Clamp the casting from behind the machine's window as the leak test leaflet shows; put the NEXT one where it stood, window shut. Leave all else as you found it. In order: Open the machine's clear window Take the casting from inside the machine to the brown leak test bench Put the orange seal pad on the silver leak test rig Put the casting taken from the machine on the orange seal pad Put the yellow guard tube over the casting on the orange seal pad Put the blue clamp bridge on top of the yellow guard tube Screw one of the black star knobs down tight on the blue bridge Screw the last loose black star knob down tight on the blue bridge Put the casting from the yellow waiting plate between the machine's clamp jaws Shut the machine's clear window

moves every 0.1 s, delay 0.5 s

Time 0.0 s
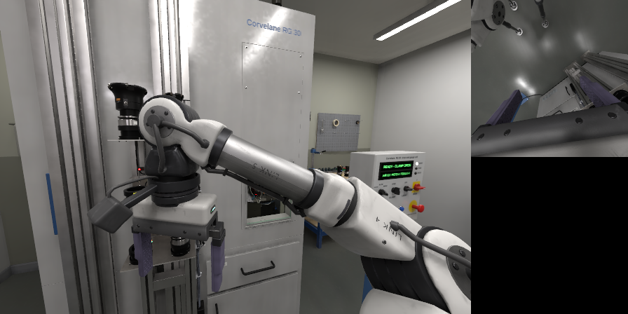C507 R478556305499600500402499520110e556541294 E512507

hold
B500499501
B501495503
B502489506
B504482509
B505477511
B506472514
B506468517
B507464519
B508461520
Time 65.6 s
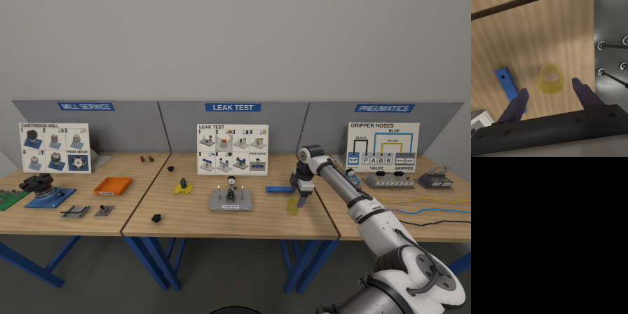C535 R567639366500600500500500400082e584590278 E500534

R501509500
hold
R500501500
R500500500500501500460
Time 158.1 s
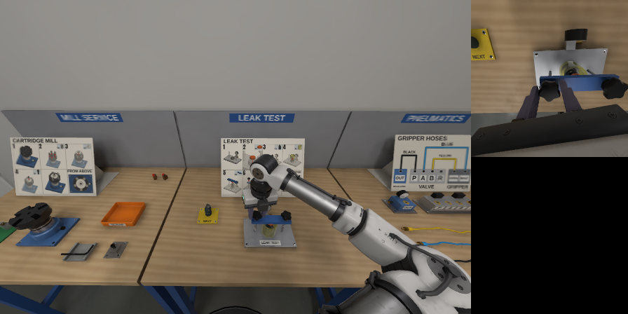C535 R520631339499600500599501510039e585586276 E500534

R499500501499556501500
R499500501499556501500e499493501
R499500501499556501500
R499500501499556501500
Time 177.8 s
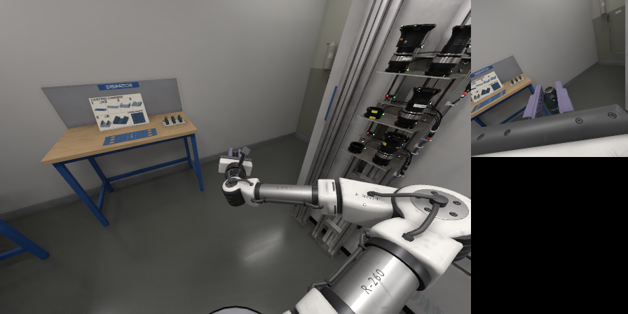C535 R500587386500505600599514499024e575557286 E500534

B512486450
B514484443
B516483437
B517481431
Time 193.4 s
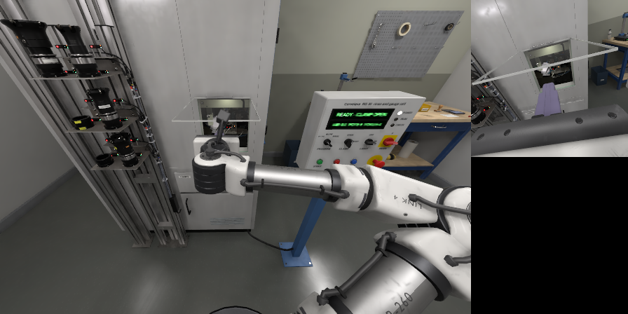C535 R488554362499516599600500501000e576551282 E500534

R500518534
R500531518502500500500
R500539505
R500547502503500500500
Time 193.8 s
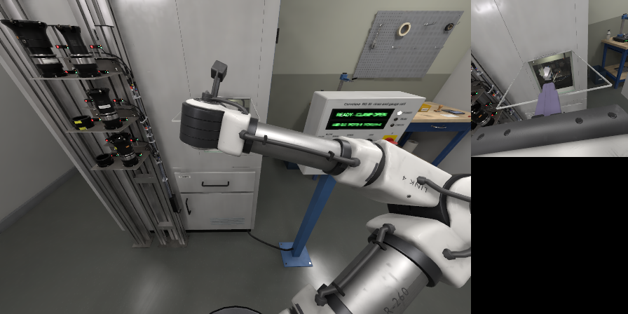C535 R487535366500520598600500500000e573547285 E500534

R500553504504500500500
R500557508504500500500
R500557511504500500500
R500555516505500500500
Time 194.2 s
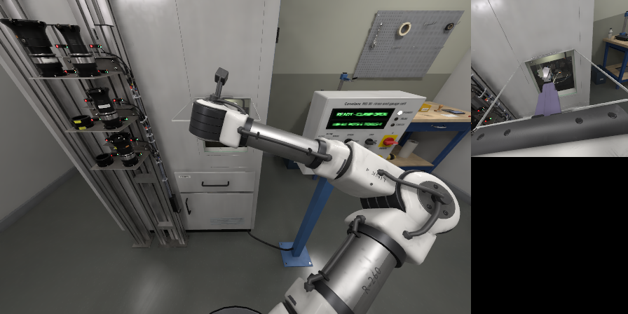C535 R487543377499520598600500501000e570554293 E500534

R500554520505500500500
R500552524504500500500
R500550527504500500500
R500548531503500500500
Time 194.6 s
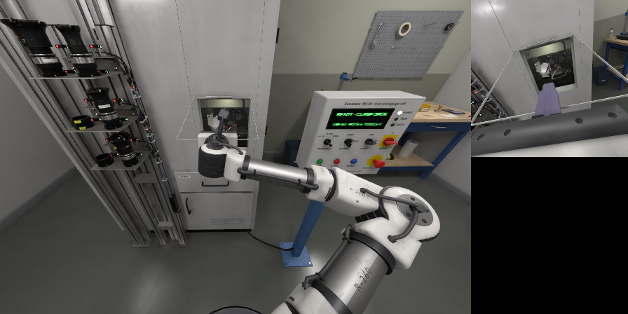C535 R487564379500515599600500501000e573565295 E500534

R501546535503500500500
R501543539
R501540542
R500536546501500500500
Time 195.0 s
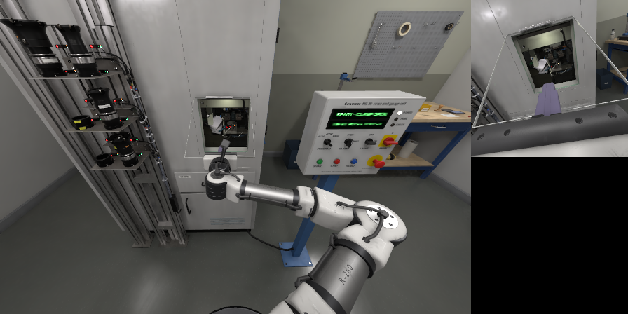C535 R487586388499508600600500501000e573581298 E500534

R500533548e479516518
R501529551e477513519
R501525552500501501500e474510521
R501520554501501501500
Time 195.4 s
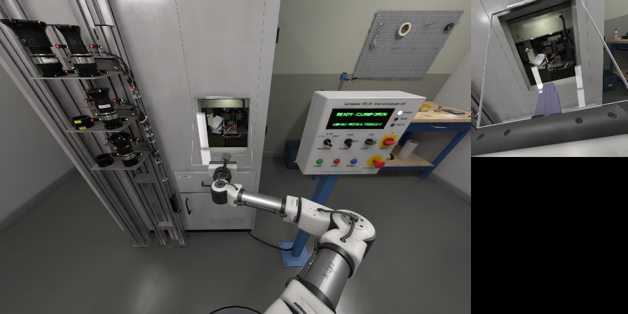C535 R487605402499504600600500501000e569594302 E500534

R501516555
R501511551
R501506544
R501503536501500500500
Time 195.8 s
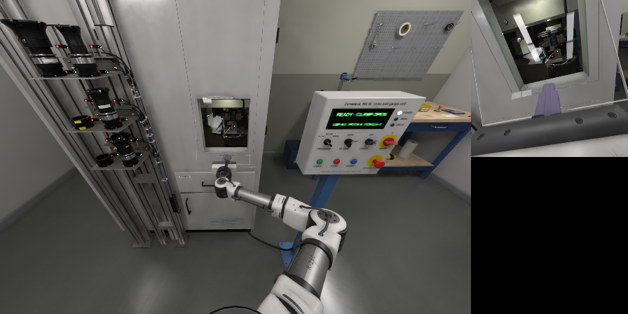C535 R487618422499502600600499501000e560602309 E500534

R501501528
R502500517
hold
hold
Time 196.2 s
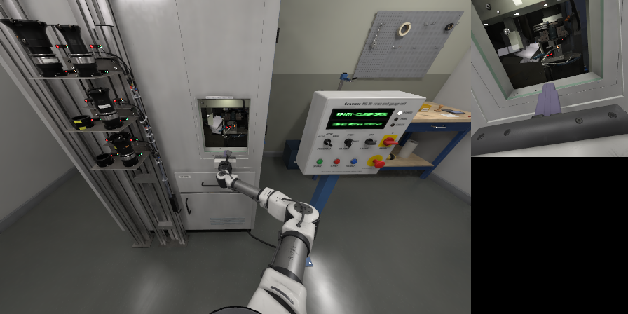C535 R486624443499501600600500501000e548605318 E500534

hold
hold
R499500501
R499500503
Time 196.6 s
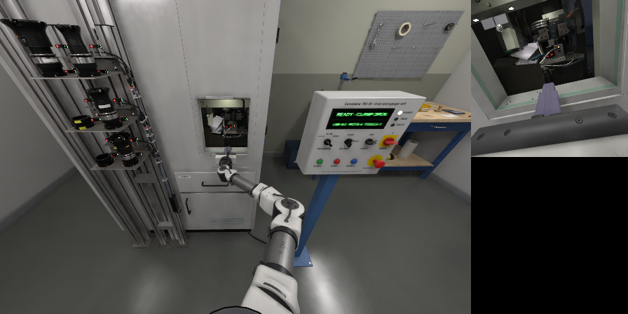C535 R486625452499500600600500501000e540606322 E500534

R499500504
R499500504
R499500504
R499500504
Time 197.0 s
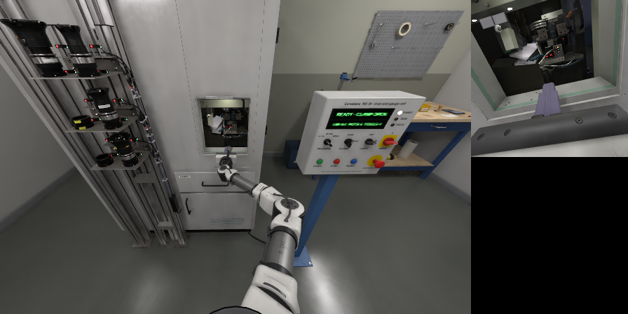C535 R487625453499500600600500501000e540606322 E500534

R499500504
R499500504
R499500504
R500500500
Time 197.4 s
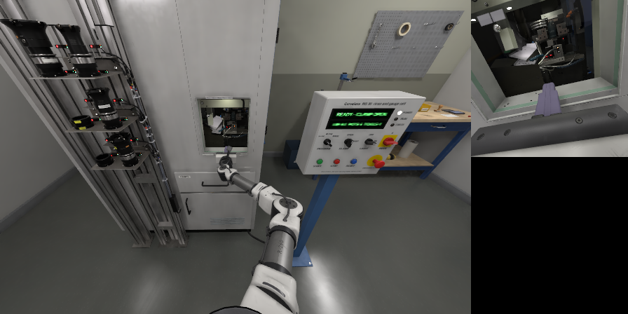C535 R487625454499500600600500501000e539606323 E500534

hold
hold
hold
hold
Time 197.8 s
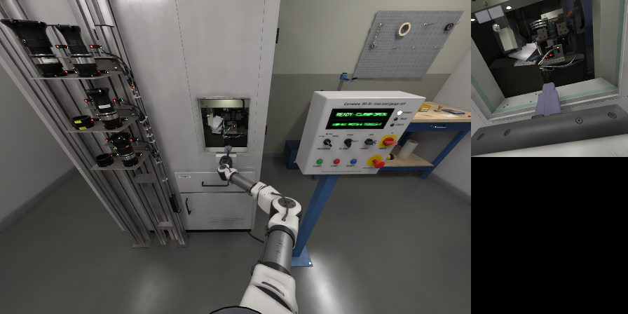C535 R487625455499500600600500501000e538606324 E500534

hold
R499496478
R499492456500500501540
R500486445500500501540
R500482446500500500540
R500480447500500500540
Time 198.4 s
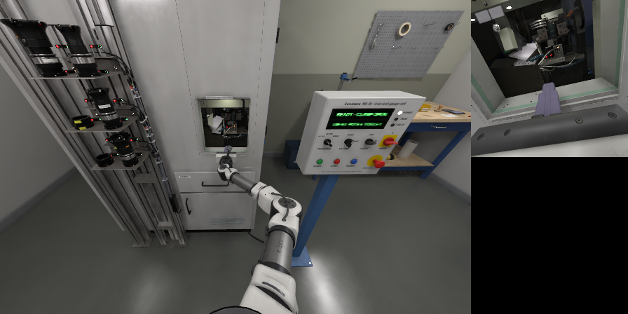C535 R487625454499500600600500501000e538606323 E500534

R500479451500500500540e527490481
R500486468500500500540e516491489
R500495488500500500532
R499500499
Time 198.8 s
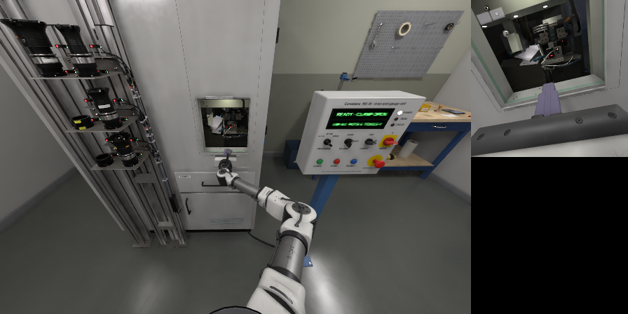C535 R487622440499500600600501501005e548606317 E500534

hold
hold
hold
hold
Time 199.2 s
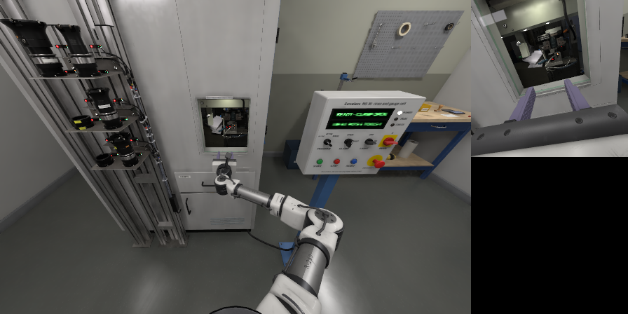C535 R487614422499500600600501501062e559602310 E500534

hold
hold
hold
hold
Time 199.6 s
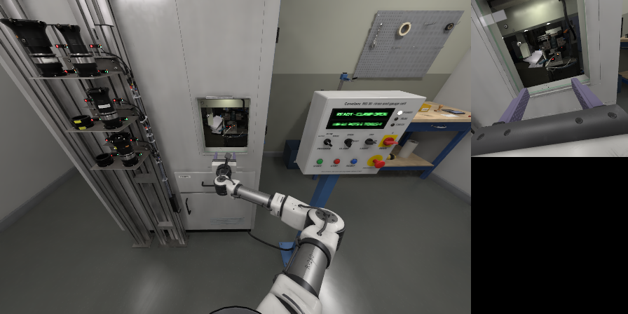C535 R487614421499500600600501501080e559602310 E500534

hold
hold
hold
hold
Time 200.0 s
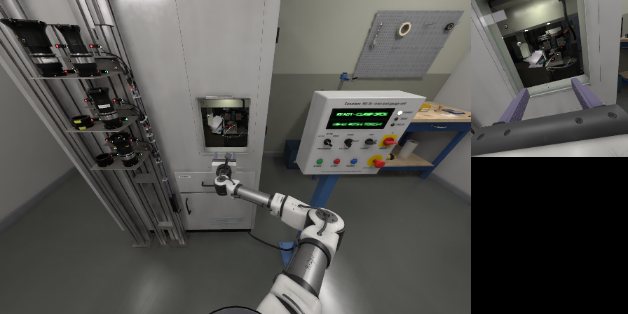C535 R487614421499500600600501501080e559602310 E500534

hold
hold
hold
hold
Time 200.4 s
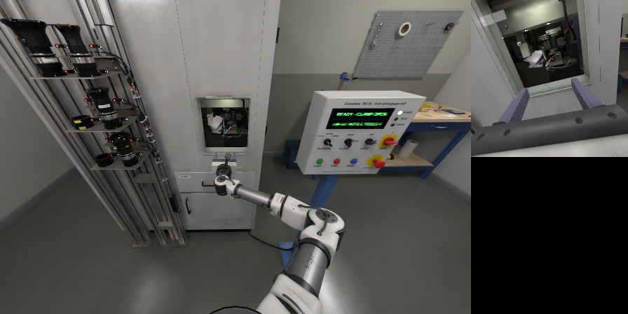C535 R487614421499500600600501501080e559602310 E500534

done
